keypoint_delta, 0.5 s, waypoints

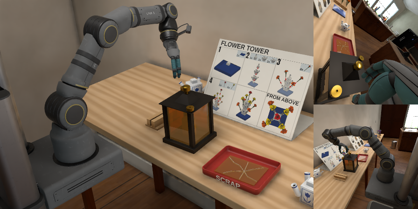R 15 549 1325, 0 100 0, 3 0 -100, 38, tips 13 14 105, 20 65 105, 6 65 105. Base. Camera 793, -4 45 89, 100 10 0

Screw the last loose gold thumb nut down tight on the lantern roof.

R433441453483500497520500504t499501499i500500500m500500500 B500500500
